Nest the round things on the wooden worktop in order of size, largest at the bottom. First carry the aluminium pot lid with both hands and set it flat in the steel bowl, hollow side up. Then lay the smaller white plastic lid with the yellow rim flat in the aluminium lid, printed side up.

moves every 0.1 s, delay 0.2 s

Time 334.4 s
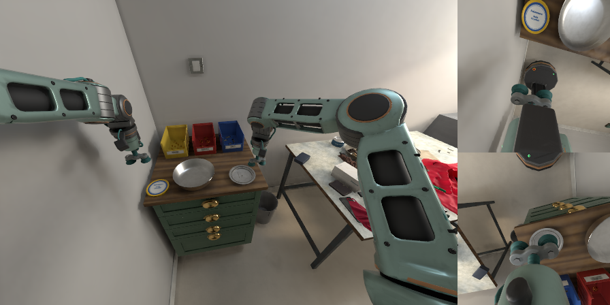C536 R531608379500600500401500484040e569530322 L421583355500600501599500516040e431503278

hold
R500502502500495501500 L504503502500501500500
R501505506500488501500 L511508505501503499500
R501508510500480502500 L520514509502505498500
R502511514500473503500 L527519512502507497500
R502513515500469504500 L530523515503508496500
R502513516501468504500 L532524516503509496500
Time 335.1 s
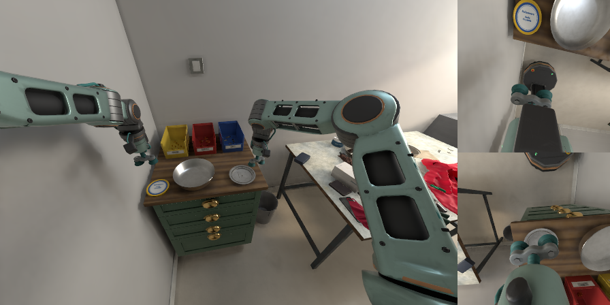C536 R531612384496600499413496451040e567532323 L431590359503600503600497507040e433506282

R502513516502468504500 L534525515503509496500
R501514515502468504500 L534526514504508496500
R501515515502467504500 L534526515504508497500
R501515515503467505500 L533526515504509497500
R501516515504468505500 L532526515504509497500
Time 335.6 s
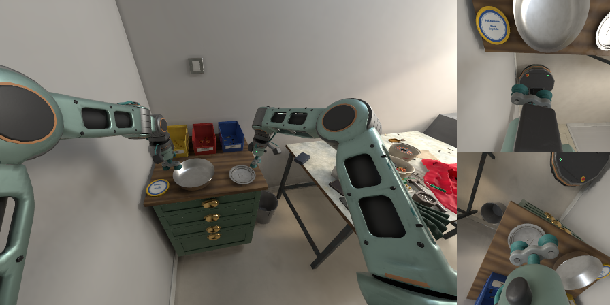C536 R532619392490599498453493412040e562537326 L448603367510599507599491492040e437515291

R501517515504469505500 L532526514504508497500
R500517515504469505500 L532527514505507497500
R500518515505468505500 L531527514505507497500
R499520515505468505500 L532528513504508497500
R499522515506469505500 L531529513504508497500
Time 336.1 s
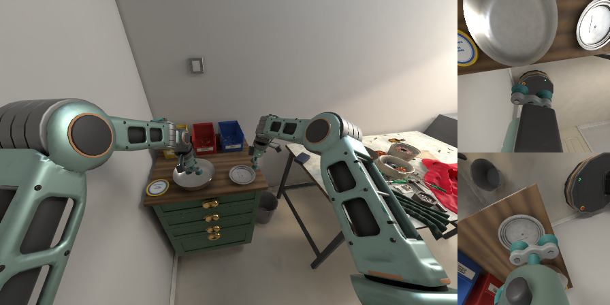C536 R532630401482598496520500402040e559546330 L467619376517598513596487475040e444527300

R498524515506469505500 L528529512504506498500
R497527515506470505500 L526528510503505498500
R497526512506475505500 L520523508503504498500
R496522508505482504500 L514516505502503499500
R497514504503490502500 L507508502
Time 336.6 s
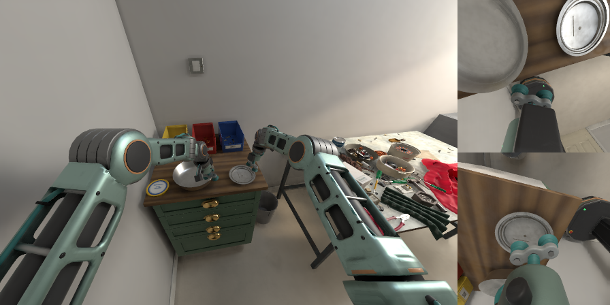C536 R531642408476597494565511424040e556565334 L481633381522596516592485464040e450542307

R499506501502496501500 L502503500
hold
hold
R499501500500501500500
R497508501500504500500 L500500500
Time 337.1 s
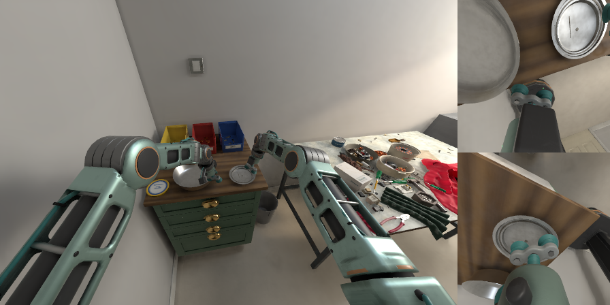C536 R530646409475597495571515431040e555570335 L483635382522596516592485463040e452544308

R495515502500507500500
R494517501500505500500
R494516500
R493514500
R493512499
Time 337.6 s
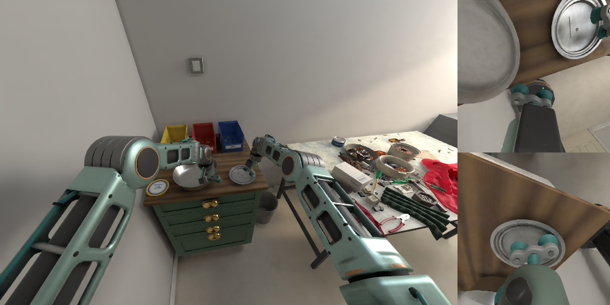C536 R527654410475597497566515427040e553576335 L483635382522596516592485463040e452544308

R495510499
R496507500
R498505500
hold
hold
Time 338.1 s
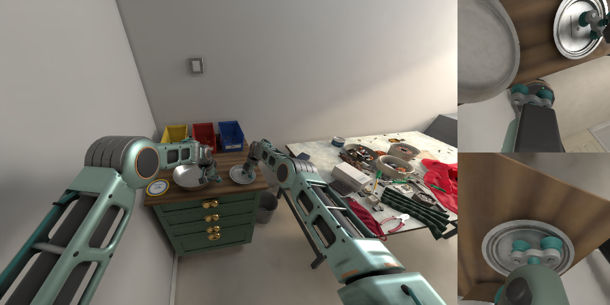C536 R525658410475597497566515427040e551581334 L483635382522596516592485463040e452544308

R500501500500500500460
hold
hold
hold
hold
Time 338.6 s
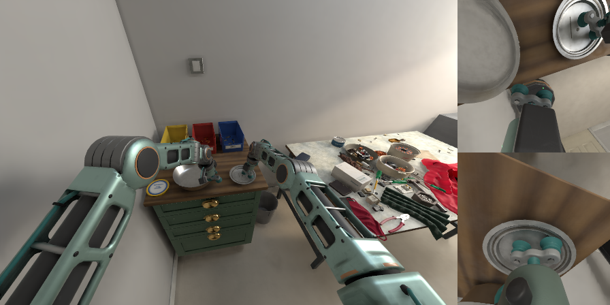C536 R525658410476597497566514427000e551581334 L483635382522596516592485463040e452544308

hold
hold
hold
R490501492500495502500
R480501483500489502500
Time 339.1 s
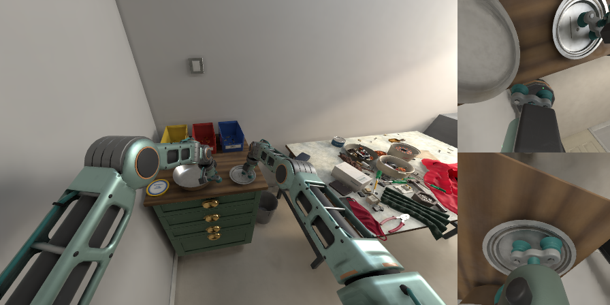C536 R525658409476597497567514427000e550581334 L483635382522596516592485463040e452544308

R475501478501486501500
R472501477501485501500 L500501501
R471501476500484501500 L506507503500502500500
R472501477500484502500 L512513504500503500500
R477500481500486502500 L514514504500503500500
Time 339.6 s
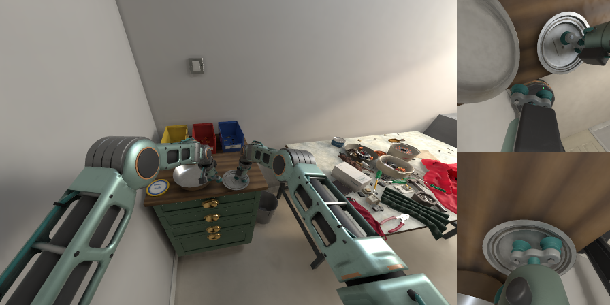C536 R510658397479597492584514447000e545569334 L485637383523596515591485461040e452546309

R481500485500489501500 L512512504500503500500
R489500492e500499500 L507507502
R496500497499498502500e505500500
Re503502501
hold
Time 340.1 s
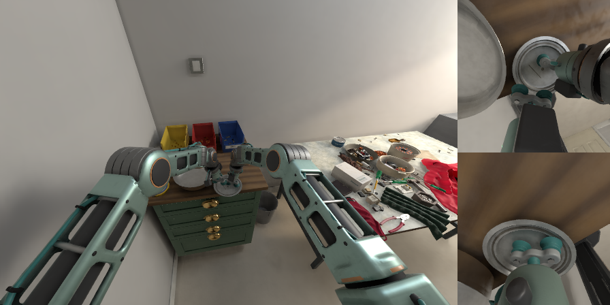C536 R504658391480598490590514458000e541565332 L489641384523596515590485458040e455552310

L500500500
L500502501
L503509502499500501500
L507516503498500501500
L508520503
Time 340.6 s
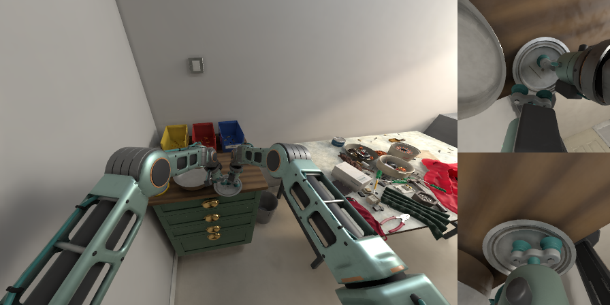C536 R503657392480597489590514458000e541565332 L489643385522596514590485458040e456554310

L506521503
L504519502
L504516502
L506514503
L506513503
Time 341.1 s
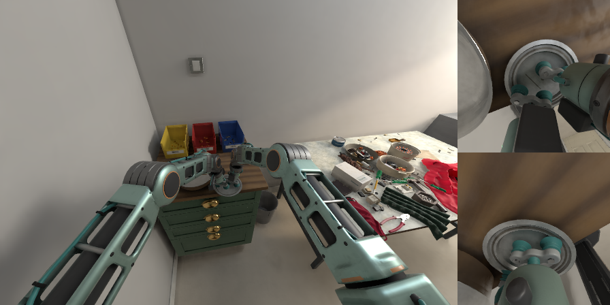C536 R503657392481598489590513458000e540565332 L492653386522597513590485459040e458565312

L505511502
L504509501
hold
L501503501
L501503500500500500460
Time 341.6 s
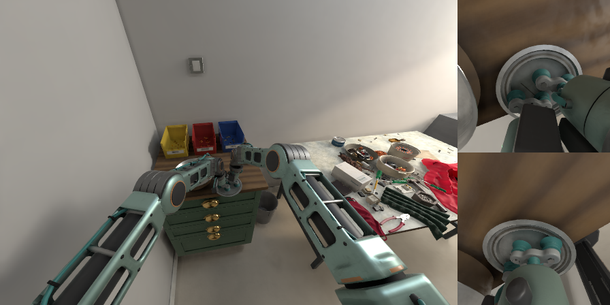C536 R503657392481598489590513458000e540565332 L495657387522597513590486459040e460572312

hold
hold
hold
hold
R500501500 L501502500
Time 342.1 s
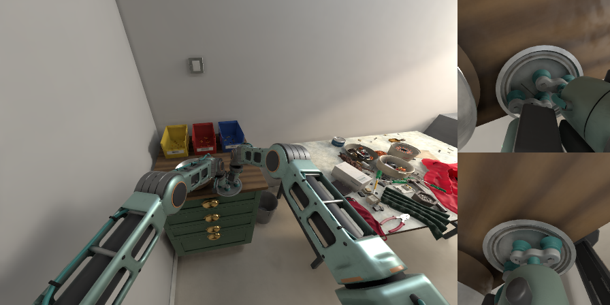C536 R503657392482598489590512458000e540565332 L494658387519597513590488459000e461572312

hold
hold
R499487500 L500487500
R499472499 L499472500500501496500
R496460498501501503500 L496459499501503497500
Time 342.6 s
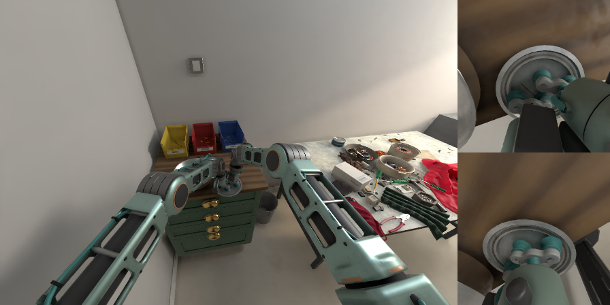C536 R503654391481598489590512457000e540563331 L494654387519597513590488458000e461570311

R491456497503503503500 L491455498503504497500
R483464497505507504500 L482464500505508497500
R473478499506511505500 L472478504506512498500
R464491507506513505500 L463490512506514499500
R460498514506513506500 L459498519505514499500
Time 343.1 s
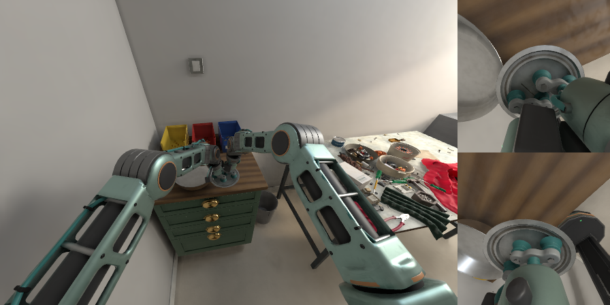C536 R494636391479598501582518446000e539547328 L484636388519596518582494444000e456551310

R458502519506512506500 L458501523505513500500
R458502522507511506500 L458501526505512500500
R459504521507512507500 L460503525504512501500
R460507518507512508500 L461506522504513501500
R469510513506509507500 L471509516504511501500
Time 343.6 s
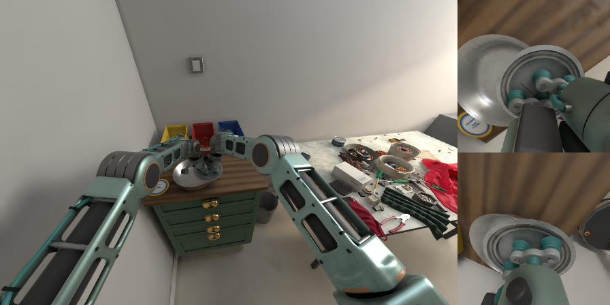C536 R474637400475596514566527430000e525559327 L464636400518596521567503426000e445561313

R480510508505506506500 L481510509503507500500
R491505504504503505500 L492506503501503499500
R498501502
L501500499
hold
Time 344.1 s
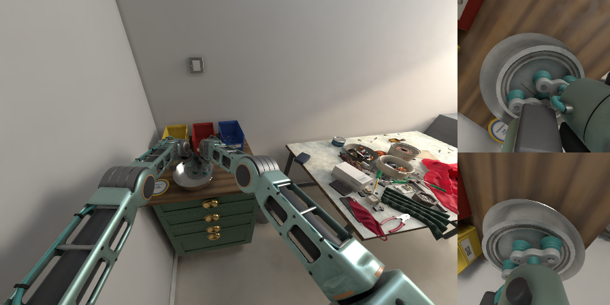C536 R464640403473594522556534424000e519570325 L454639405517596524556511418000e440569315

R498502502 L499503500498500497500
R492510500503503504500 L493510501500503498500
R486518499504506505500 L487517501501506500500
R487524498504505505500 L487523500501505500500
R491526499504503505500 L491525499500503499500
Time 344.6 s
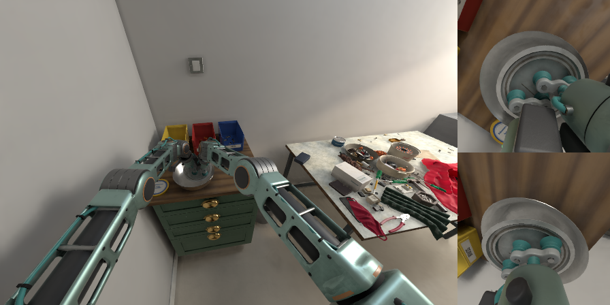C536 R461645403472592526550537422000e517573324 L451644405516595525550514415000e438574315

R495521500503501504500 L495520499
R498514500 L498514498499500498500
R499507500 L499507498
R499502501502499503530
hold
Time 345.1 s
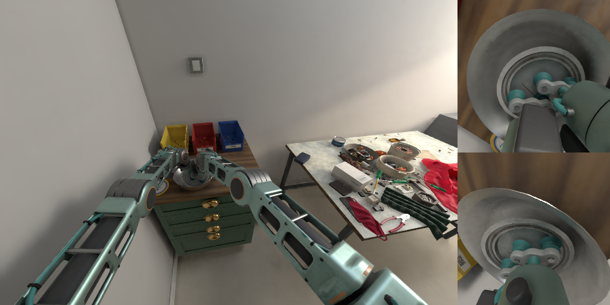C536 R459653402471591528546539421000e515580323 L449652405515595526547516413000e437581314

R500501502
hold
hold
hold
R500500500 L500500499
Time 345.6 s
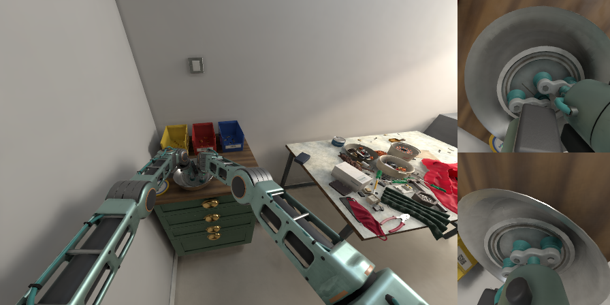C536 R459653402469591529546541421040e516579324 L449652405516595525548515414000e437582314

R505491497
R511479493e518462509
R517467488500500500500e526449509
R520460485
R524460488498500499500
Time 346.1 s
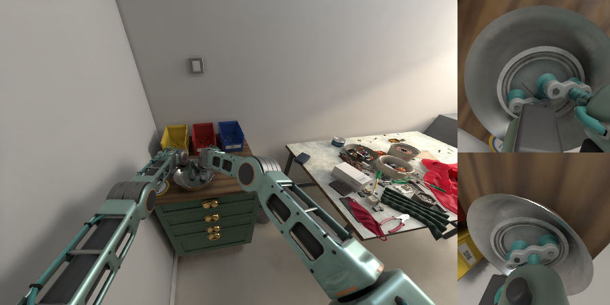C536 R463645399469590530546542422040e524565326 L449653405516595525548514413000e437583314

R529463493496500498500 L500500499499498498500
R538473500494499497500 L500501499498493496500
R545482507492499496500 L499502498496488494500
R547488511490499495500 L499503497495485494500
R545492512491499495500 L499503496495484494500
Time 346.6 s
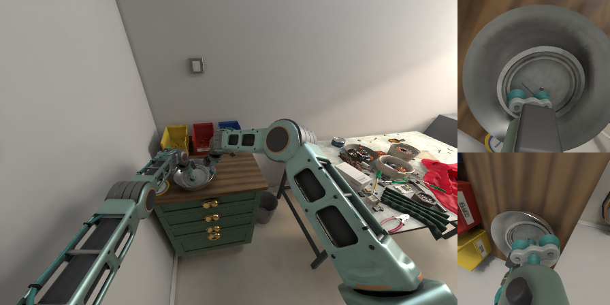C536 R484628397473594521549533419040e538545327 L449653404517596524559509420000e436583314

R537494510493500496500 L499503496496483493500
R525496506495500497500 L499503496496483494500
R513498503497500498500 L499503497495484494500
L500503497495484495500
L499503497495483495500
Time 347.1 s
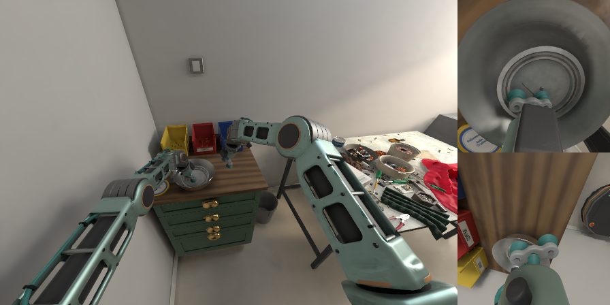C536 R498625401477597512551522417040e543545328 L448655403519596521579498439000e436581314

L500502497496483495500
R500500500 L501502497496483496500
L501502498495483497500
L501503498495485497500
L500502498497487497500
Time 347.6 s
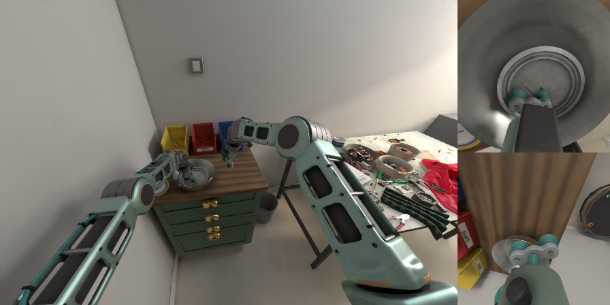C536 R498625401478597512551522416040e543545328 L449656401518597517594488468000e436581314

L500502499499492498500
L500502500500497498530
hold
hold
hold
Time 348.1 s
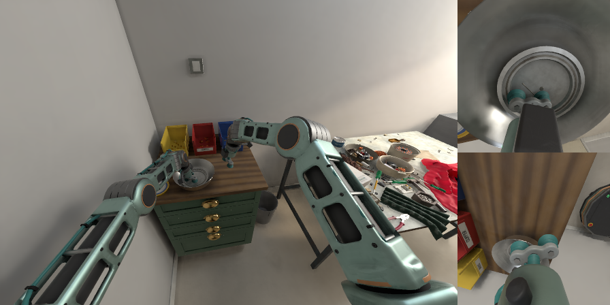C536 R498625401478597512551522417040e543545328 L449656400517597516597486480040e437581315

hold
L500502500
hold
hold
L499496499
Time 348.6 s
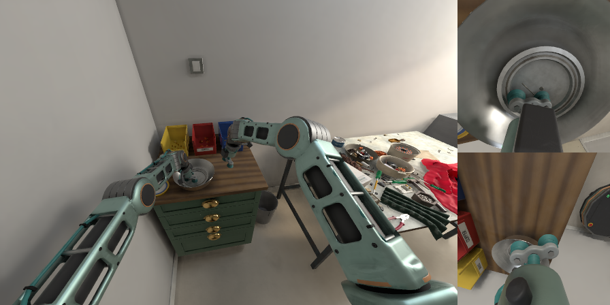C536 R498625401478597512551522417040e543545328 L449656400518597517597485480040e436580315

L497490498
L495483496
L493476494
L492472493
L492471494
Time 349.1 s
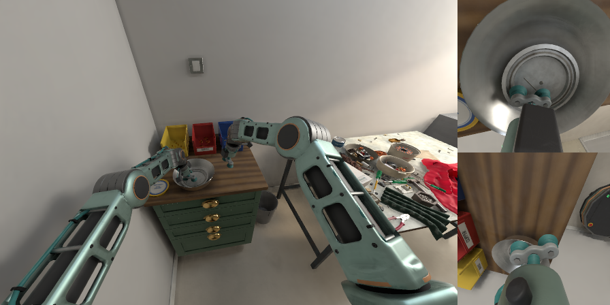C536 R498625401478597511551521416040e543545328 L446648398518597517597485480040e434569314

L494473495
L495477496
L496483497
L498488498
L499494499
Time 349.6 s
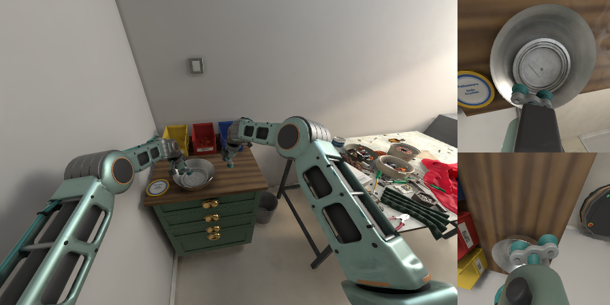C536 R498625401478597511551521416040e543545328 L443636396519597517597485480040e431556312

hold
hold
hold
L496501499500499501500
L484505497500498503500
L468509494500498505500e496498499
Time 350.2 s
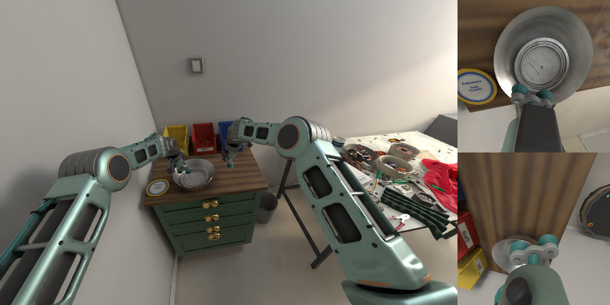C536 R498625401478597511551521416040e543545328 L442635396518597517597485480040e431554312

L454511490500496507500e495496499
L446509486500494507500e494494498
L443506483500494506500e495494497
L449502482499494505500e494495498
L460500483499494504500e495494498
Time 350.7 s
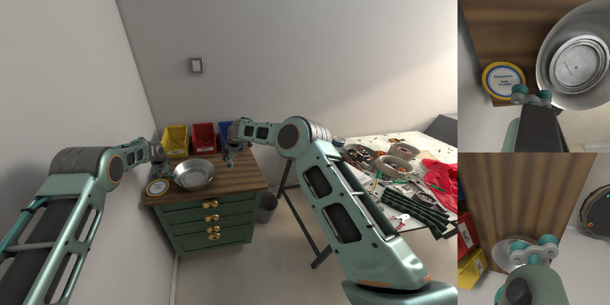C536 R498625401478597511551521416040e543545328 L418639390505598518599497489040e428552311

L475499489499496503500e496495498
L489499495e498498499
Le501501500
hold
hold
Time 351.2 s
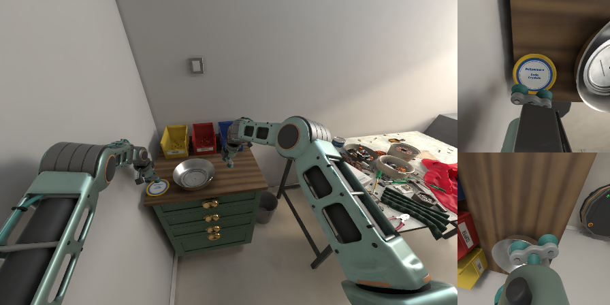C536 R498625401478597512551522416040e543545328 L405639385500599517600501495040e426550310

L501511496500498500500
L501523492500497499500
L500527494500498499500
L500526498500499500500
L500521500
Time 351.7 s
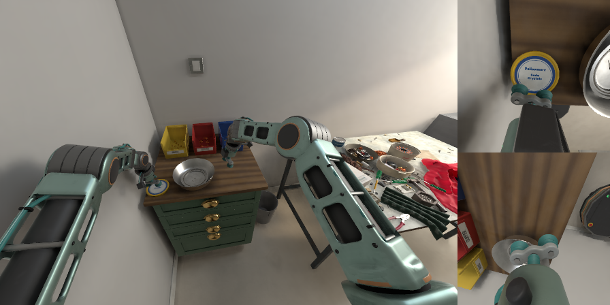C536 R498625401478597512551522417040e543545328 L405647383501599517600500497040e426553311

L500516500
L500514502
L501512504
L500509503
L500505501
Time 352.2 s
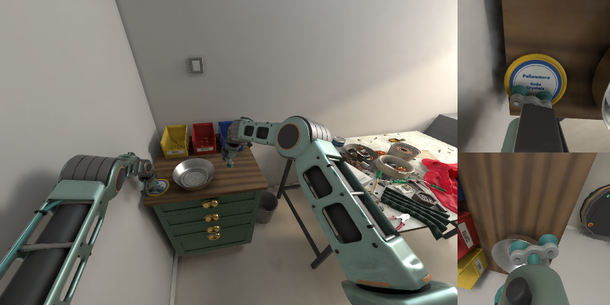C536 R498625401478597512551522417040e543545328 L405656384500599517600500498040e425561313

hold
hold
L500502500500500500460
hold
L500503500
hold
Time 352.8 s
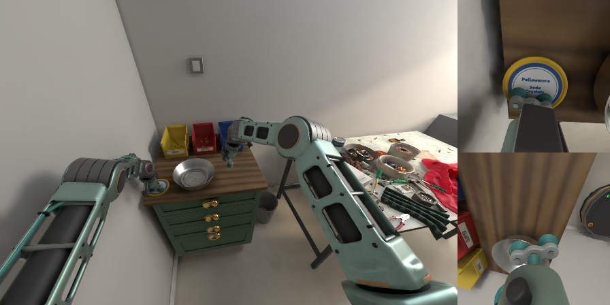C536 R498625401478597512551522417040e543545328 L405657384500599517600500498040e425562313

hold
hold
hold
hold
L501487500
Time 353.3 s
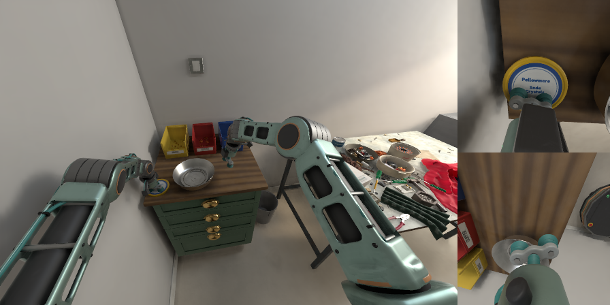C536 R498625401478597512551522417040e543545328 L405657384500599516600500498000e425562313

L503471500
L510460503
L518458505
L527464510501501500500
L535474513
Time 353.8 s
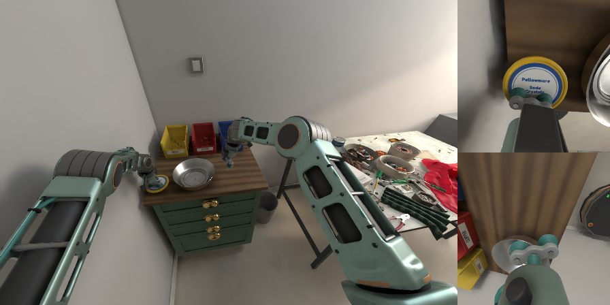C536 R498625401478597512551522417040e543545328 L410642385500599516600500498000e429551311

L541483515501501500500
L543491516
L545497516501501500500
L546502516
L543508515
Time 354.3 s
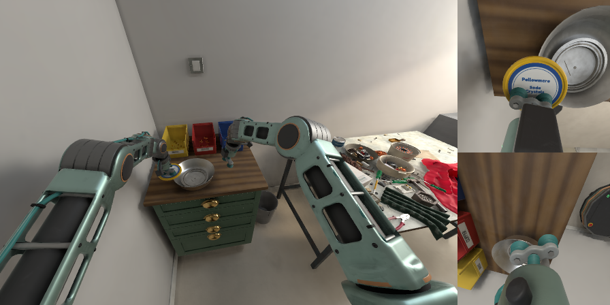C536 R498625401478597512551522417040e543545328 L433633393500599516600501496000e439551311

L541513514501501499500
L531513511
L521511508
L511506504
L503502501502500500500
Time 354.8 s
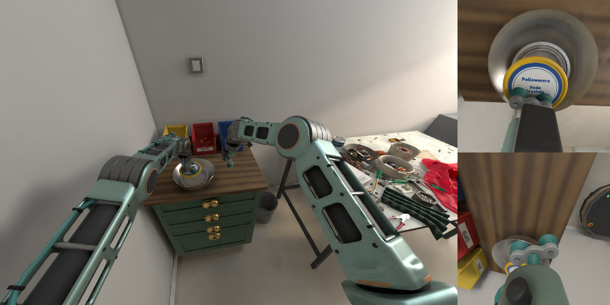C536 R498625401478597511551522416040e543545328 L452639399501599515600500495000e445565314

hold
hold
hold
L500500501502500500500
L499507501
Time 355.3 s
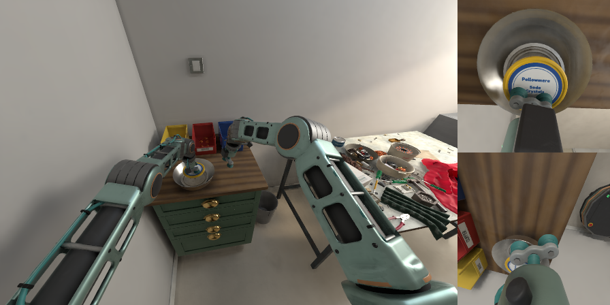C536 R498625401478597512551522416040e543545328 L453639399501599516600500495000e446565314

L499519500
L498527499
L498526500
L499521501501500499500
L500515500
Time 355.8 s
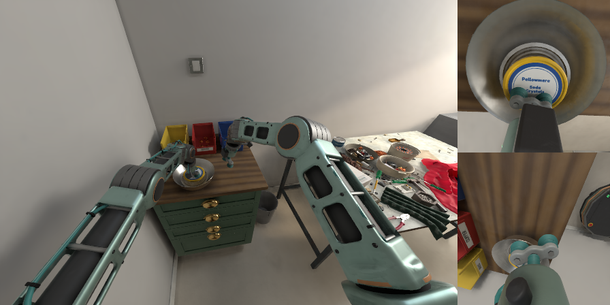C536 R498625401478597512551522416040e543545328 L452649399501599517600500495000e446571314

L500509500
hold
L500503501499500500530
L500502501
hold
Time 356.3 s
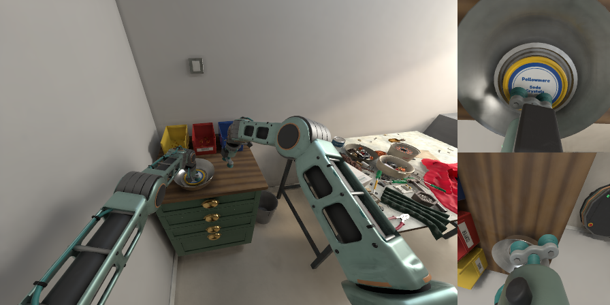C536 R498625401478597512551522417040e542545328 L452653399501599516600500495000e445576315

hold
hold
L500502500
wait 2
L500491498
L499478497
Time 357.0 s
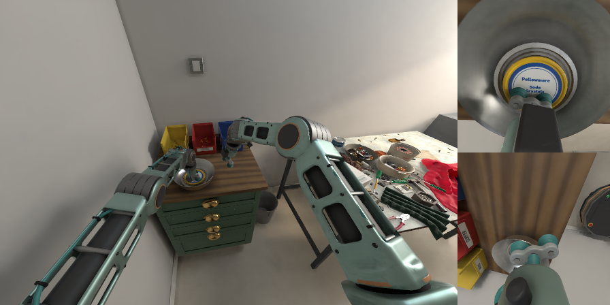C536 R498625401478597512551522417040e543545328 L452653399501599516600500495040e445576315

L495465494
L490458489
L482458486
L475463485
L469469485
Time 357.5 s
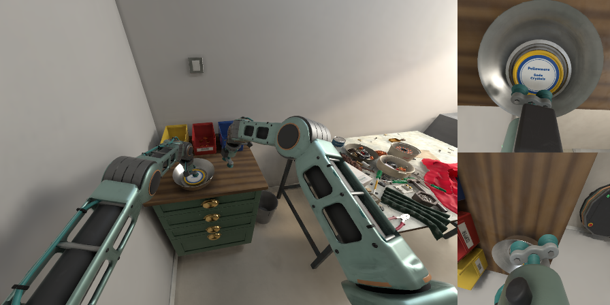C536 R498625401478597511551521416040e543545328 L449637396501599517600500495040e445554312

L467475485
L472482488
L480488491
L489495495
hold
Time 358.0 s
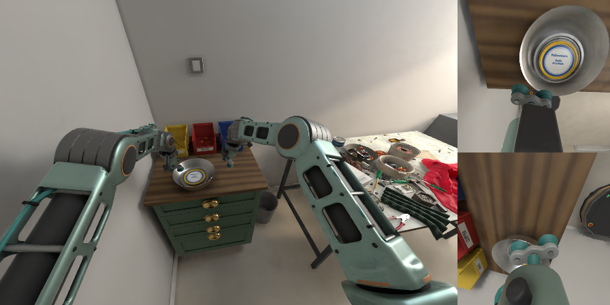C536 R498625401478597511551521417040e543545328 L433623388501599517600500495040e440539307

hold
hold
hold
L500499500
hold
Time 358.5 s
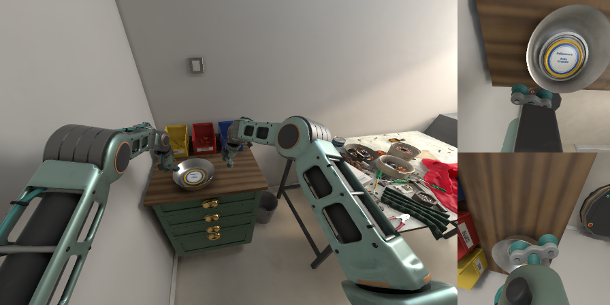C536 R498625401478597511551521416040e543545328 L432623387501599516600500495040e439539307

hold
hold
hold
hold
hold
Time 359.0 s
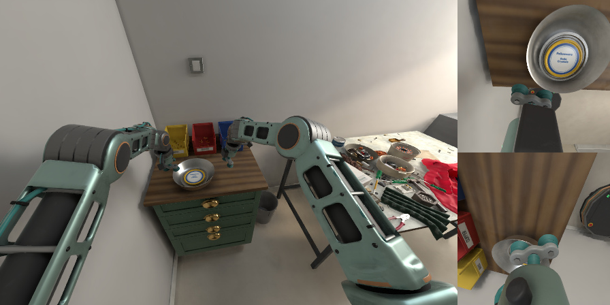C536 R498625401478597512551522416040e543545328 L432623388501599516600500495040e439539307

hold
hold
hold
hold
